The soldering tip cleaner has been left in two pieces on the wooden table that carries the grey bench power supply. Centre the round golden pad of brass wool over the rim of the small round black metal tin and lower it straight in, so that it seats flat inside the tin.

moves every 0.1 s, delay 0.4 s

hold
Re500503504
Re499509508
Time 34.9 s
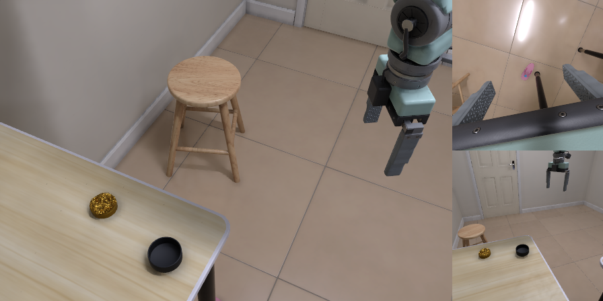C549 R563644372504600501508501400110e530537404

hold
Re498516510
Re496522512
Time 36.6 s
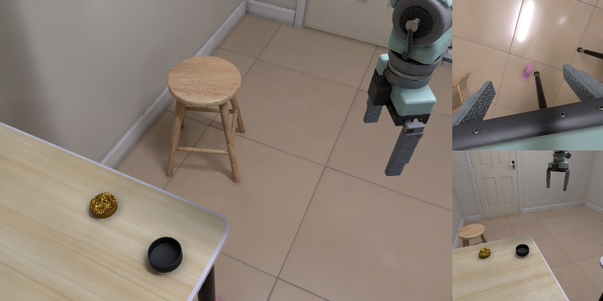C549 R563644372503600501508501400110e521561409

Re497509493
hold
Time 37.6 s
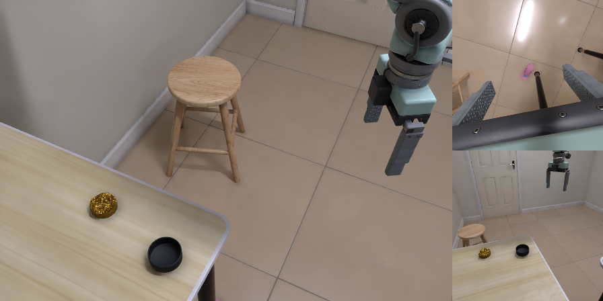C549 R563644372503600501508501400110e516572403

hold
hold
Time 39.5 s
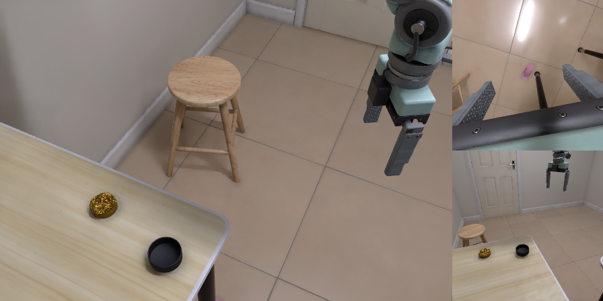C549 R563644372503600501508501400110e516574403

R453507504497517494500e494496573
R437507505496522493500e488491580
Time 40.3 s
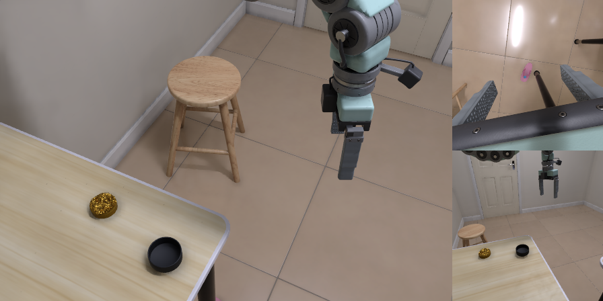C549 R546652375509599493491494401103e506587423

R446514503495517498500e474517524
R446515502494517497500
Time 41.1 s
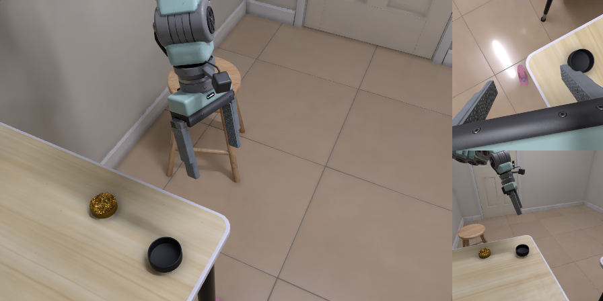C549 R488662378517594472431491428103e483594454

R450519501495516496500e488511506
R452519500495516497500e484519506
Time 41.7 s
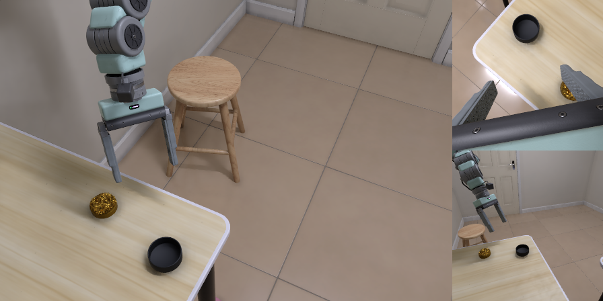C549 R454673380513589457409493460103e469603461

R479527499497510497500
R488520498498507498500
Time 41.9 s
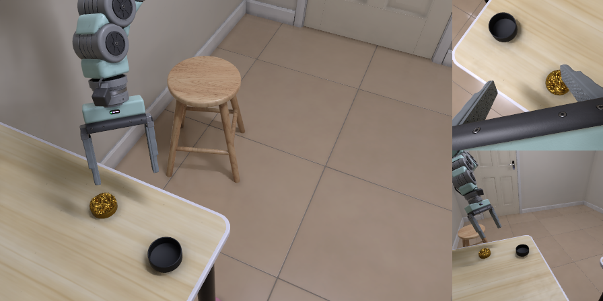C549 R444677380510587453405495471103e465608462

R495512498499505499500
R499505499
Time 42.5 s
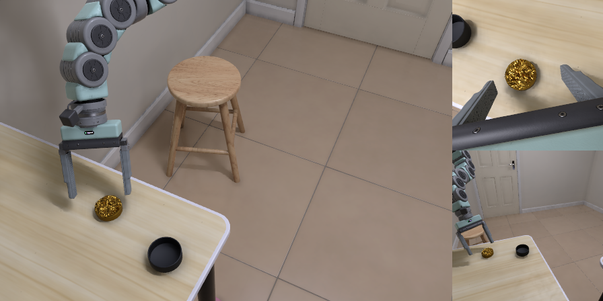C549 R430692379504584446400501493103e459619463

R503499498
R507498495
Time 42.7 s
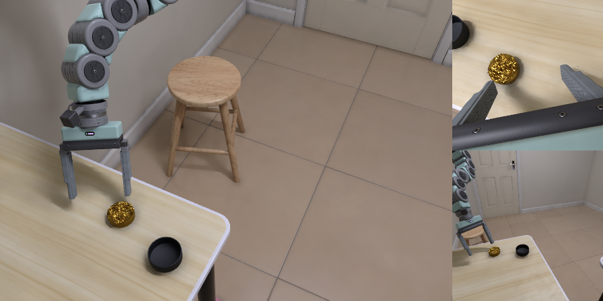C549 R430692379504584446400500493103e459619463

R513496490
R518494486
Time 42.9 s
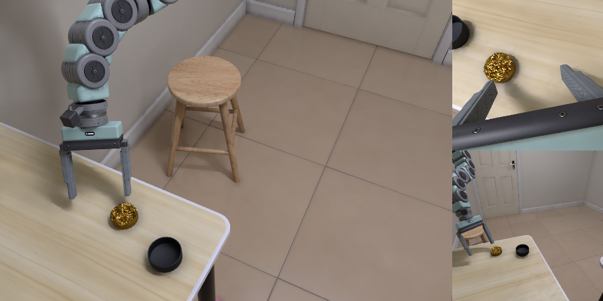C549 R430692379504584446400500493103e459619463

R521495484e512492489
R521498484e511494489
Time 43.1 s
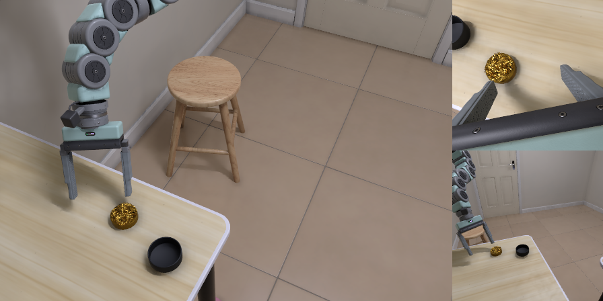C549 R430692379504584446400500493103e460619463

R518502486e509497490
R513505489
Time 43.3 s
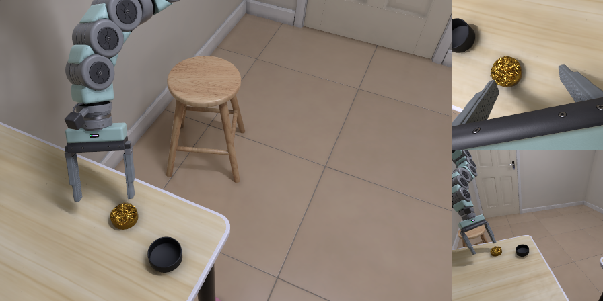C549 R433691376504584446400500494093e462617461

R506506494
R502506498
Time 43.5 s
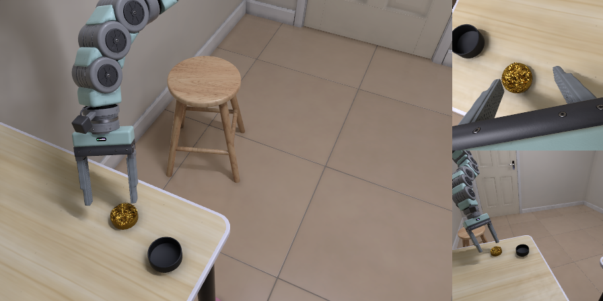C549 R438690373504584446400500494081e464615458

hold
hold
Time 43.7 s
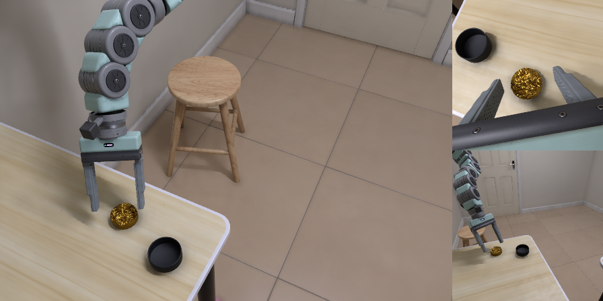C549 R442691370504584446400500493081e467615456

hold
R500504499500500500497
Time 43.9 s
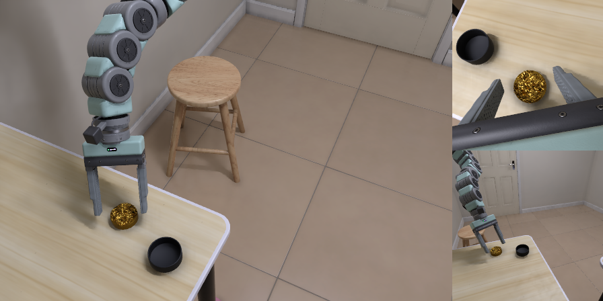C549 R442692369504584446400500493081e467615455

R500508498500500500469
R500506499
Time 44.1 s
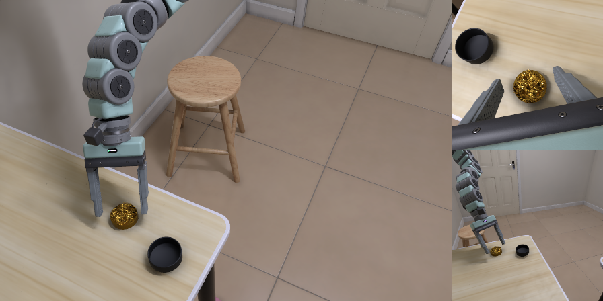C549 R442693369504584446400500494081e467615455

hold
hold
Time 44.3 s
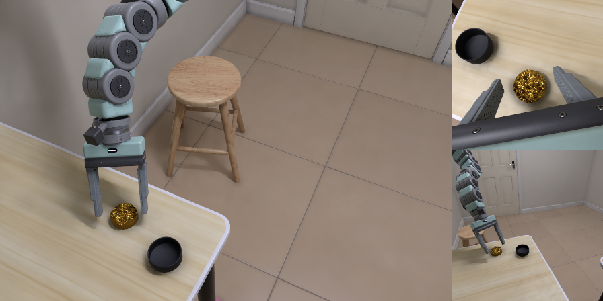C549 R443693369504584446400500493081e467615455

hold
hold
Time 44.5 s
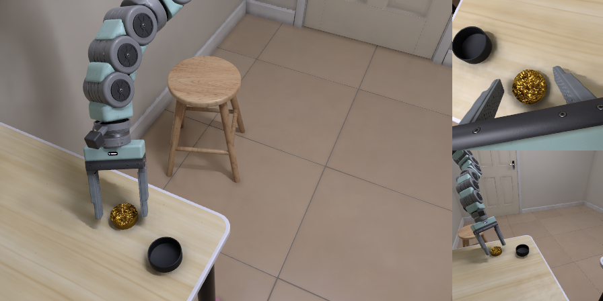C549 R442695368504584446400500493081e467616454

hold
hold
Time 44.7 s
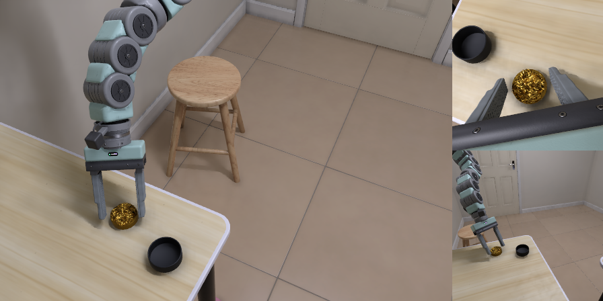C549 R442695368504584446400500493064e467617454

R500500500500500500493
R500500500500500500504
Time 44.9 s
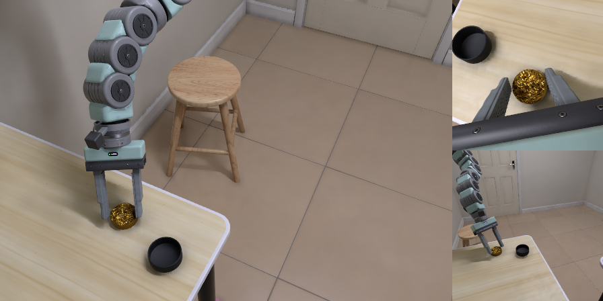C549 R442695368504584446400500493056e467617454

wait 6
R501494499
R502487498500499500500
R508479492
R515473485500499500500e512481489
R524474476500499500500e514481482
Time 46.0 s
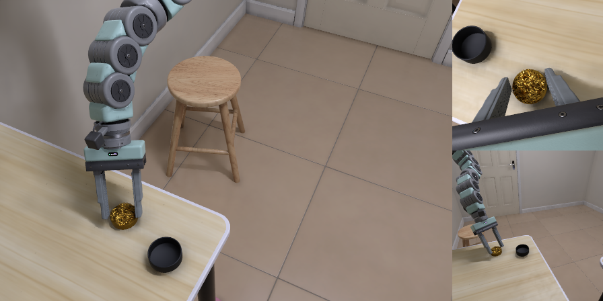C549 R442695368504584446400500493056e467617454

R530481469500498500500
R535490465
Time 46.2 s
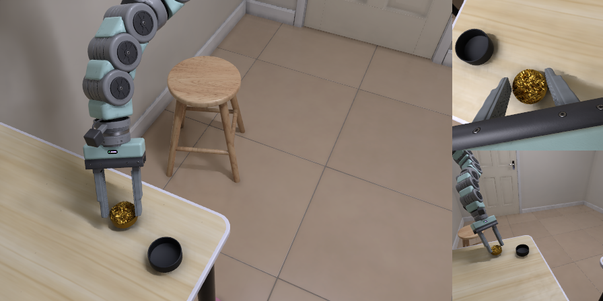C549 R443692368504584446400500493056e467615454

R534498466499498500500
R530506472
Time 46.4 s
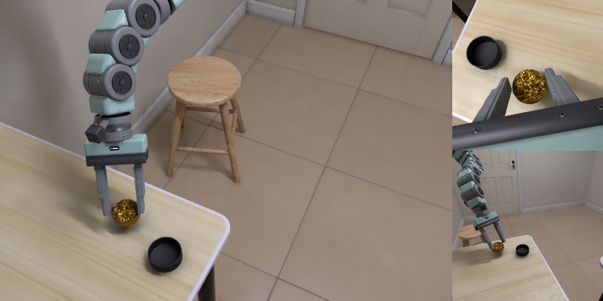C549 R446686365504584446400500492056e470611452

R522510479e501507484
R513512489500499499500e497509491
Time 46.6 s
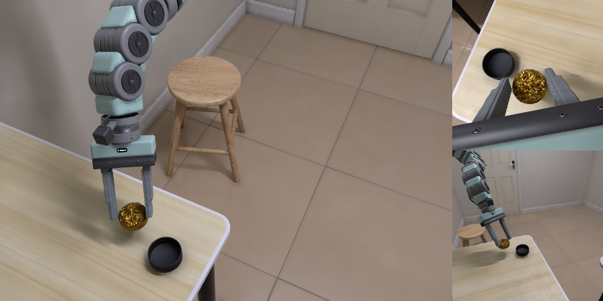C549 R452682359505584446400500491056e473607446

R506511495
hold
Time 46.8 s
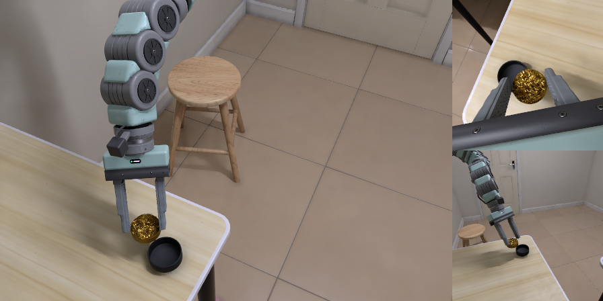C549 R460682351505584446401499490056e477605440

R499502500
hold
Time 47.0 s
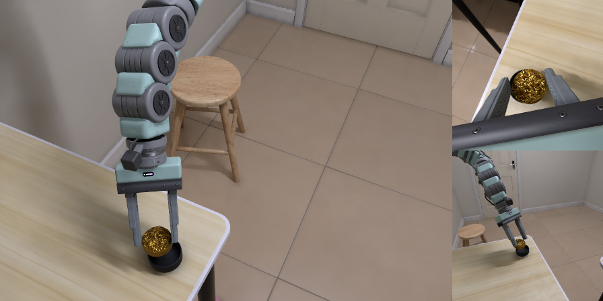C549 R465684346505584446401499490056e478605437

hold
R500500500
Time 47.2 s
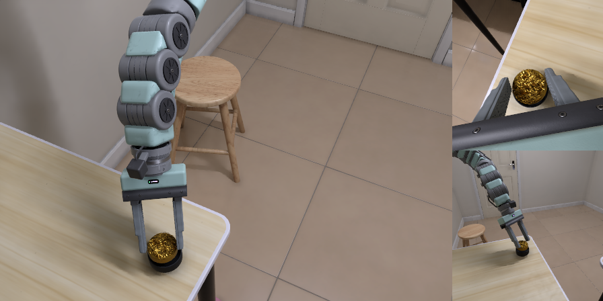C549 R466686345506584446401500489056e477607435

R501501501
R502501502
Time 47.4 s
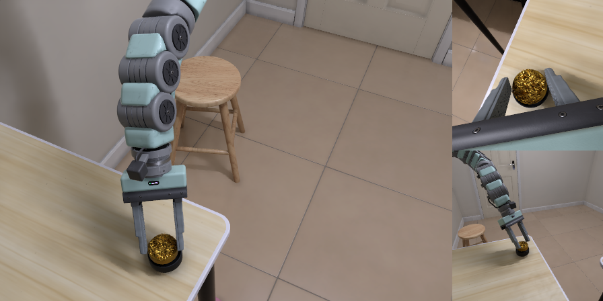C549 R466686345506584446401500489056e477607435

R501502502
R500503501
R500503500
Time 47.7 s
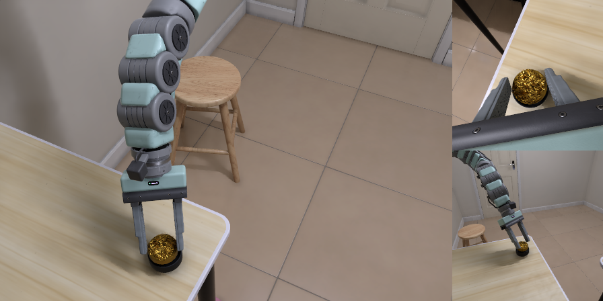C549 R466687345506584446401500489056e477607435

R500503500
R500503500
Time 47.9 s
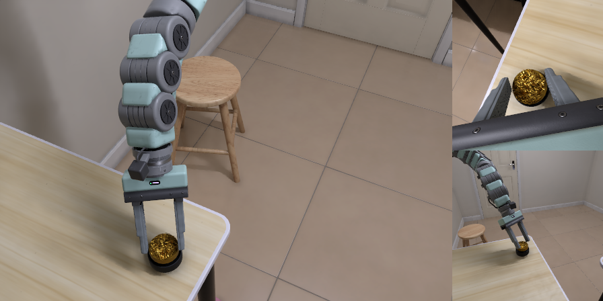C549 R467687345506584446401500489056e477607436

R500503500
R500503500
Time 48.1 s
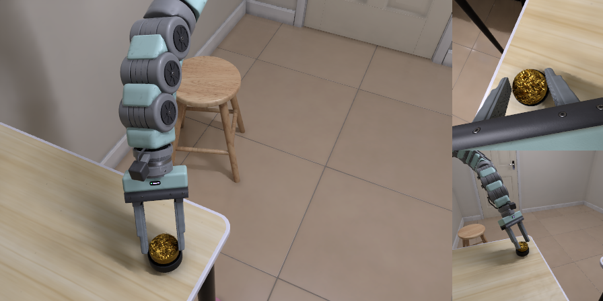C549 R467688346506584446401500489056e477607436

R500503500
R501504500
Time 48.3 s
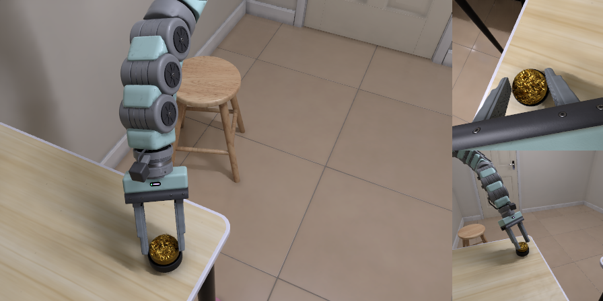C549 R467688346506584446401500489056e477608436

R501505500
R501505500
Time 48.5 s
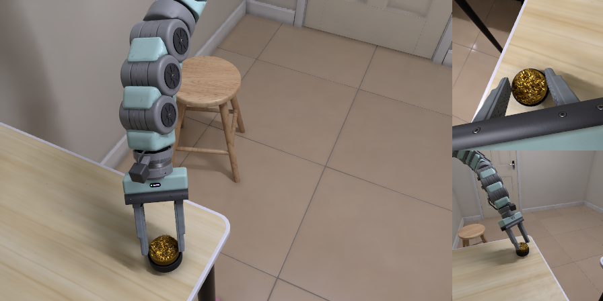C549 R466689345506584446401500489056e477608436

R500505500
R500504500
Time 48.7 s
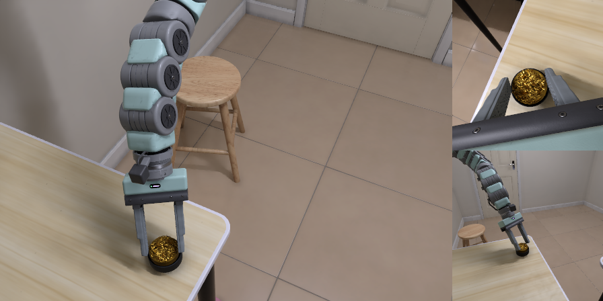C549 R466690345506584446401500489056e476609436

hold
R499501500
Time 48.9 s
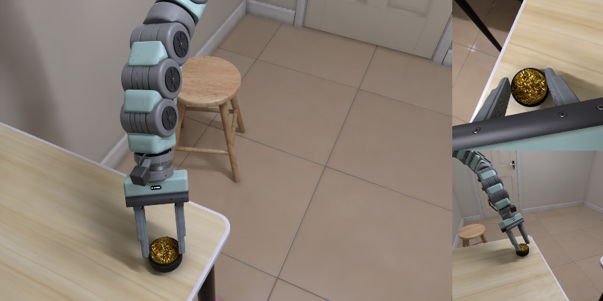C549 R467691345506584446401500489056e476609436

hold
hold
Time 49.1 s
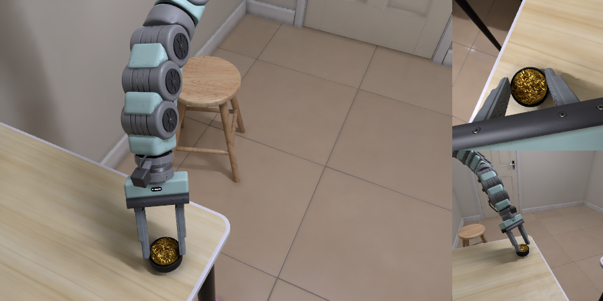C549 R467692345506584446401500489056e476610435

hold
R500500500500500500514
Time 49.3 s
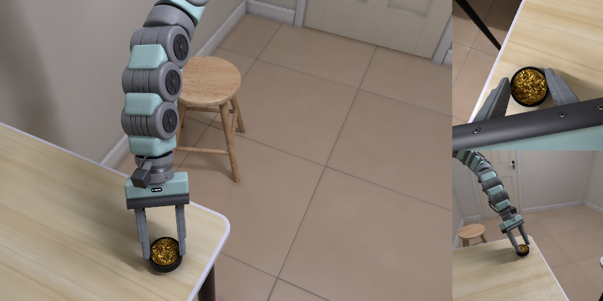C549 R467692345506584446401500489056e476610435

hold
hold
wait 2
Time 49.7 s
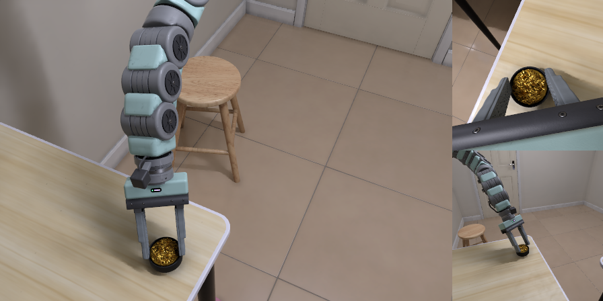C549 R467692345506584446401500489056e475610435

hold
R500497500500499500520
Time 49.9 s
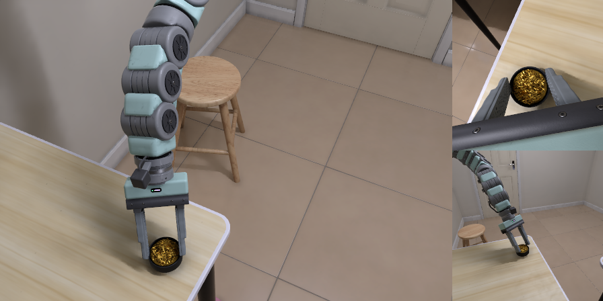C549 R467692345506584446401500489062e475610435

R500491500
R500480502500500500500
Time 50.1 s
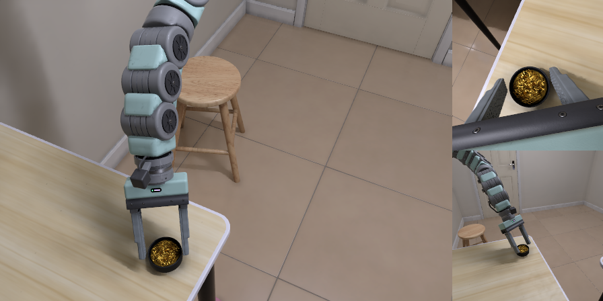C549 R467692345506584446401500489070e475610435

R501469504
R500459508e512474510
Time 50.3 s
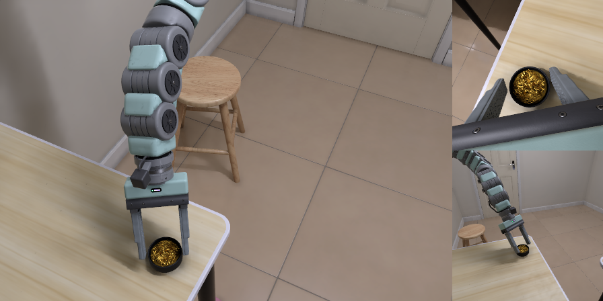C549 R467692345506584446401500489074e475610435

R498452515e512470515
R497459519e509474518
